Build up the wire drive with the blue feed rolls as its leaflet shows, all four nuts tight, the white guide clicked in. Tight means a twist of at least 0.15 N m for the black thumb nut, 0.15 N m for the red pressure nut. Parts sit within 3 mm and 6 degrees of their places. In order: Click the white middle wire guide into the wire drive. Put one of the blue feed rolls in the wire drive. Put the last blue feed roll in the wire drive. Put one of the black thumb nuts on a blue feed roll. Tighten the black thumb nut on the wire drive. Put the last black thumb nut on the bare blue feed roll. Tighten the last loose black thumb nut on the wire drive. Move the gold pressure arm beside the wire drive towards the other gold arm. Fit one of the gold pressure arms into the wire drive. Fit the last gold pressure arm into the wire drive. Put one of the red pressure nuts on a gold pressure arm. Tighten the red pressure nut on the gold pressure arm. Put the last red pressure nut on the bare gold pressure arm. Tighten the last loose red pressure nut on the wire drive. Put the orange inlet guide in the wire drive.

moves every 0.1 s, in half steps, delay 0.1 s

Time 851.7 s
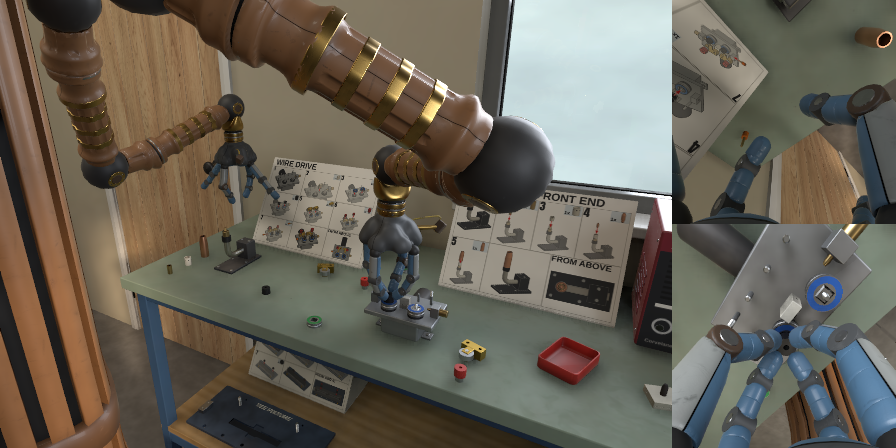C520 R525623480500600500433500426015t500484679i520500680m500518679r484500680e544529380 L416609613500600500456500410051t500535679i645500658m500465679r355500658e348567539

R499500496500602500500r507499496
R497502495500604500500m500491495r504500497
R496504497498604500500r504500498
R496506499498602500500t500505497i495501497m500494496r505500497
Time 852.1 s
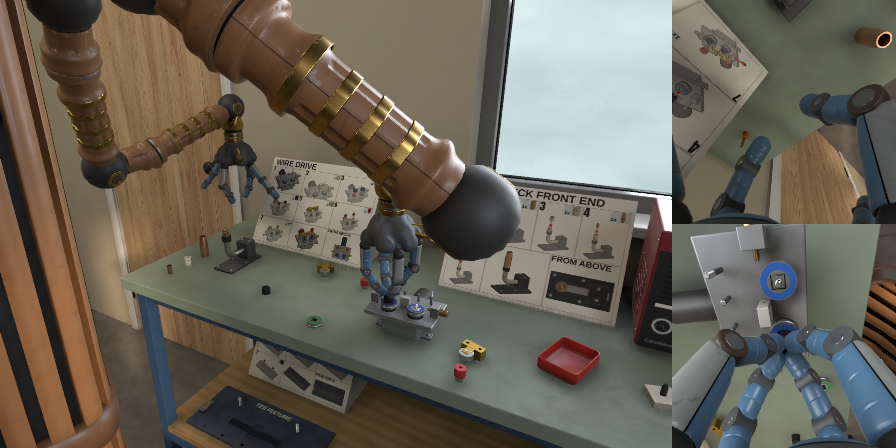C520 R525623480500600500400500494005t500489678i514499677m500513677r488500677e535542376 L416609613500600500456500410051t500535679i645500658m500465679r355500658e348567539

R496506499500602500500i494501497m500493496r506500497
R496506497500602500500t500506497i492501496m499492496r507500496
R496506497500602500500t500506497i491501495m499490495r508499495
R496506499500602500500t500507496i490501494m500489494r509499494
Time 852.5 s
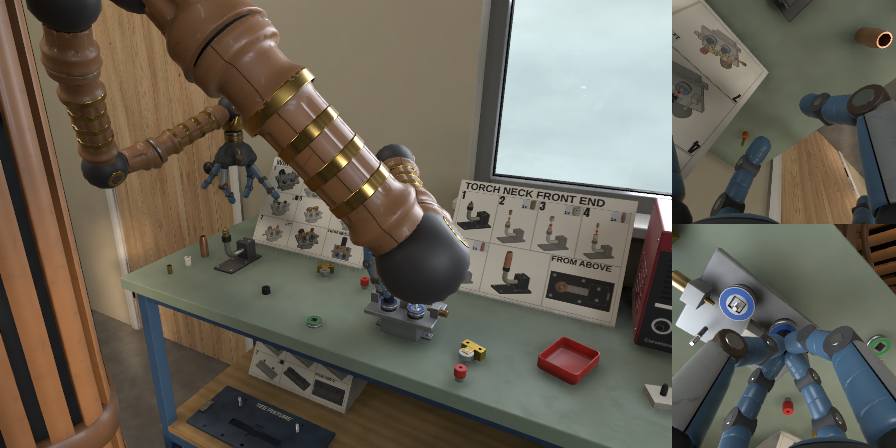C520 R526623480500600500425500566004t500490677i514499677m500513677r488501677e522556375 L416609613500600500456500410051t500535679i645500658m500465679r355500658e348567539

R496506499500602500500t500507496i489501494r511500494
R496506499500604500500t500508496m500488493
R496506499500604500500
R496506499500602500500
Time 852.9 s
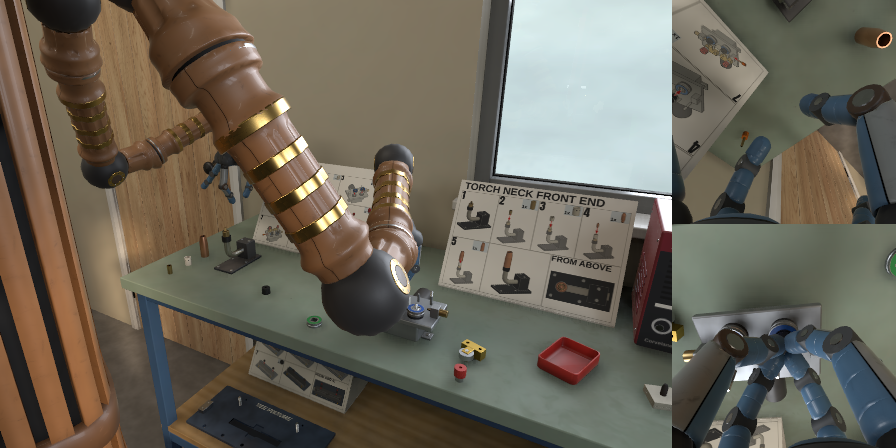C520 R526623480500600500493500600003t500490677i514500677m500513677r488500677e506568378 L416609613500600500456500410051t500535679i645500658m500465679r355500658e348567539

R496506499500602500500
R496506501500602500500e431532535
R496506501500602500500e438524532
R496506501500602500500e442522531
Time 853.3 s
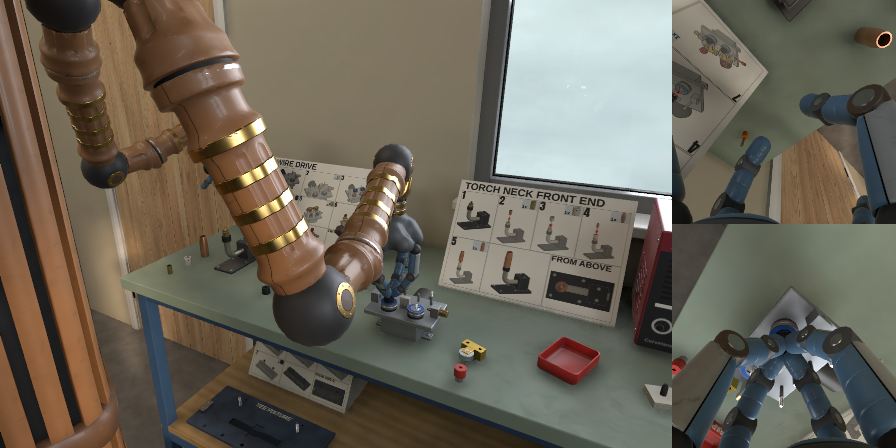C520 R526623480500600499566501576003t500490678i514500677m500513677r488500677e490577385 L416609613500600500456500410051t500535679i645500658m500465679r355500658e348567539

R496506499502604498500e447518528
R496506499502604498500
R496506501500602500500
R498506502500600500500
